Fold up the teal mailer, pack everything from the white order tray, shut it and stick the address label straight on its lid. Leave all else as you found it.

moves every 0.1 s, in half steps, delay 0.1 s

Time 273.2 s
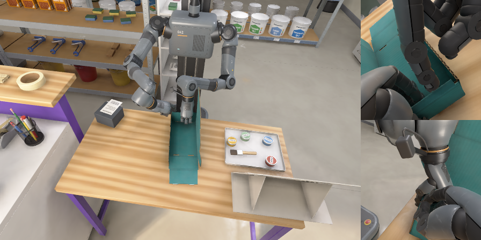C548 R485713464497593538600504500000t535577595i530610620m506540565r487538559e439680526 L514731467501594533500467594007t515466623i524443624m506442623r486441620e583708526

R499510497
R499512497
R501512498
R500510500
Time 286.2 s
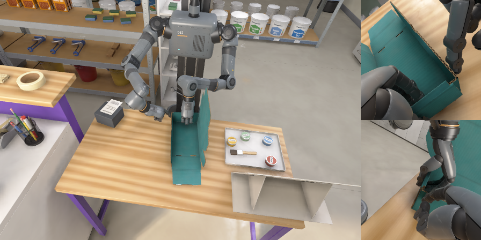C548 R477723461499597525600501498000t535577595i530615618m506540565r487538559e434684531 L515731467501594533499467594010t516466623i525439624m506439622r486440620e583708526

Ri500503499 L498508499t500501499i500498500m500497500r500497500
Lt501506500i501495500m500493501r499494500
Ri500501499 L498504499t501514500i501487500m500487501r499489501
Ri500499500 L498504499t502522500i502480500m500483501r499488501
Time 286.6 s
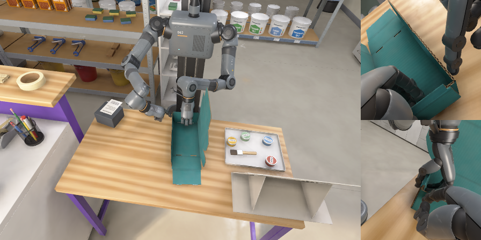C548 R477723461499597525600501498000t535577595i530617618m506540565r487538559e434684531 L515732466501594533500467594020t516470623i525435624m506434623r486434620e583708526

L500504500t502522499i502479499m500486501r499487501
Ri499494502 L500504500t500510500i501488500r499492501
Ri499494503 Lt499501501i501495501m500498501r499493500
Lt499496501m500501500
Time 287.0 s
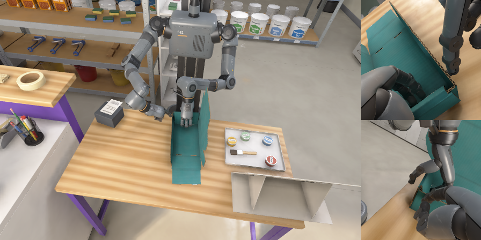C548 R478722461500597524600501498000t535577595i530613619m506540565r487538559e434684531 L514732466501594533500467594057t517491623i527418624m506418624r484420621e583708526

R498502499i500498501 L501506498m500501500r500497500
Lr500500501
R500500500 Lr500501500
R504500500 Lr500502500
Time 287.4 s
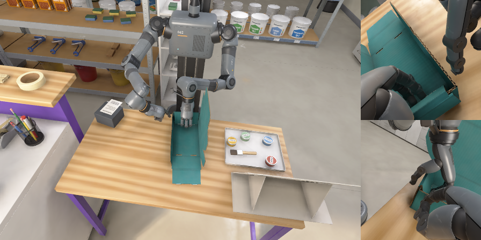C548 R477723461500597525600501498000t535577595i530610621m506540565r487538559e434684531 L514732466501594533500467595052t517488624i527420625m506419624r484417621e583708526

R507500500 Li500495500
R508500498
R508500498
R508500498
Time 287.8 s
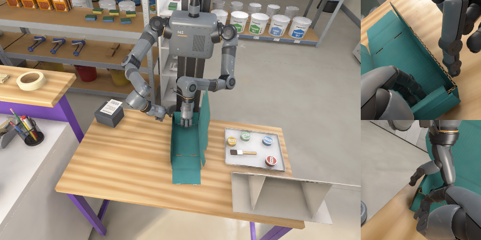C548 R479722461500597525600501498000t535577595i530610621m506540565r487538559e435684531 L514732466501595533500467595052t517488624i527419624m506419624r484419621e583708526

R510500499
R510502499
R510502499 Li500495501
R508502498i500502499
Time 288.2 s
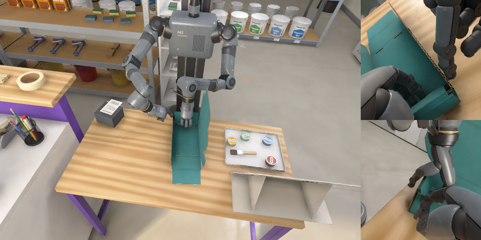C548 R481722461500597525600501498000t535577595i529609621m506540565r487538559e436684531 L514732466501595533500467595052t517488624i527419624m506419624r484419621e583708526

R508502498
Ri500503499
Li501494500
Ri500504499
hold
Lt500497500i500497500m500503500r500503500
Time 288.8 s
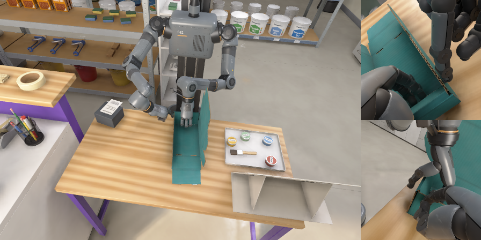C548 R482723461500597525600501498000t535577595i529609621m506540565r487538559e436684531 L514732466501595533500467595052t517488624i527419625m506419624r484419621e583708526

Ri500504498 Lt500495500i500499500m500505500r500505500
Ri501505498 Li500500499r500505500
Lt500496500i500499500m500499500r500500499
Lt500496500i500499500r500499500
Ri501504498 Lt500496500
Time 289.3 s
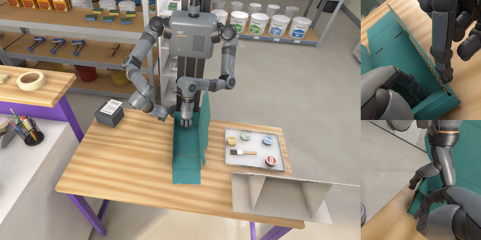C548 R482723461500597525600501499000t535577595i529609621m506540565r487538559e436684531 L515732466501595533499467595045t517483624i527421624m506422625r485422621e583708526

Ri501505497 Lt500496500
L501504503t500495499i500503500m500502499r500501500
L501502503t501483496i499511499m500506499r500503499
Ri500504498 L501500503t503473491i499518497m500510498r500505499
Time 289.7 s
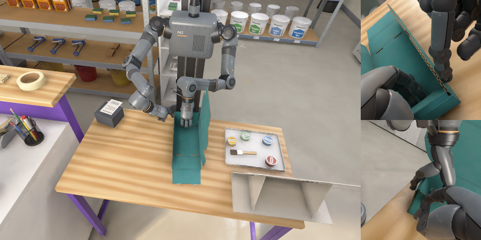C548 R482723461500597525600501498000t535577595i529610620m506540565r487538559e436684531 L515732466501595533499467595042t517479623i527420624m506420624r485421621e583708526

L501496503t503474491i499517497r500505499
Ri500502499 L501496503t503479492i499516496m500510498r500504500
Ri500503499 Lt501488497i499514497m500508499r500504500
Li499515496m500507499
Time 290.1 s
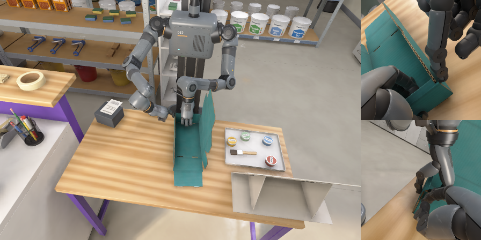C548 R482723461500597525600501498000t535577595i530613619m506540565r487538559e436684530 L515732467501594533499467594009t518457617i525433623m506430622r485426620e583709526

Ri500501500 Lt501488496i499517495m500507499r500504500
Ri500501500 Lt502485495i499517495m500507499
Ri500500501 Lt502484494r500503500
Ri500499501 Lt503482493i499516495m500507499r500503500
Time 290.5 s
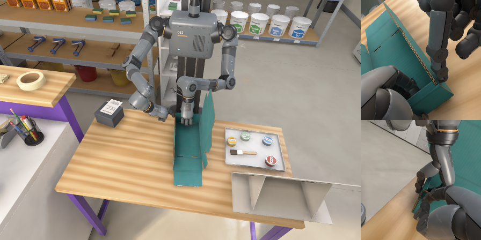C548 R482723461500597525600501498000t535577595i530614619m506540565r487538559e436684531 L515732467501594533499467594007t517459620i525436623m506435623r485430620e583709526

Ri500497502 Lt503481492i499517494m500508498r500503500
Ri500497501 Li499518493r500503500
Lt503480491m500509497r500503500
hold
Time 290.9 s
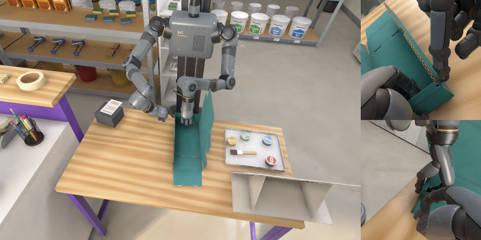C548 R482723461500597525600501498000t535577595i530611621m506540565r487538559e436684531 L515732467501594533499467594006t517459621i525437624m506436624r486434620e583709526

Lr500503499
R499498502
R494490503496500495500
R485480505491502488500
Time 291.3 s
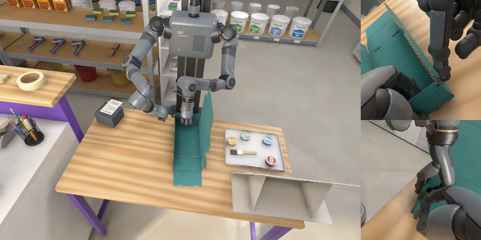C548 R482722461500597524600500498000t535577595i530610621m506540565r487538559e436684531 L515732467501594533499467594006t517459621i525438623m506436624r486436620e583709526

R489470507490504482500
R499468509489504479500 Li499517494m500509496r500501500
R515478506490504482500
R525492505492502486500
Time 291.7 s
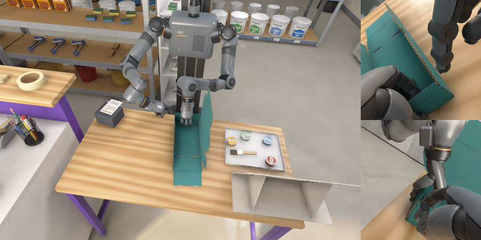C548 R481717462513598516599487496000t535577595i530610621m506540565r487538559e431687536 L515732467501594533499467594006t517459621i525438624m506437624r486436620e583709526

R532500505494502487500
R531504502493502489500
R523514500495500492500
R514522499 Lt503479491m500510496r500502500
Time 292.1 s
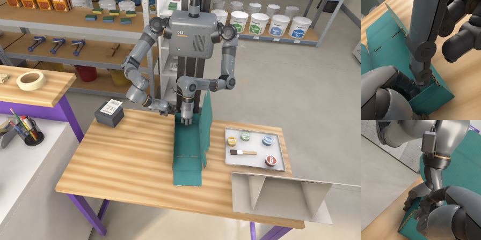C548 R488717463522597510597478496000t535577595i530610621m506540565r487538559e432691539 L515732467501594533499467594006t517459621i525438624m506437623r486436620e583709526

R506516501
hold
hold
R500500500 L500502500t502480492
L500504500t502484494i499514495m500509496
